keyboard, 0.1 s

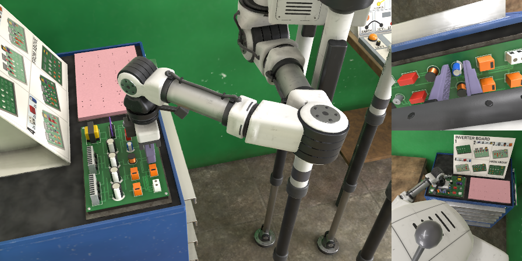R -122 737 684, 1 100 0, 23 0 -97, 23. Base. Camera 1732, -1 70 72, 100 2 0

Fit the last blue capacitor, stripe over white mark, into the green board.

> r6
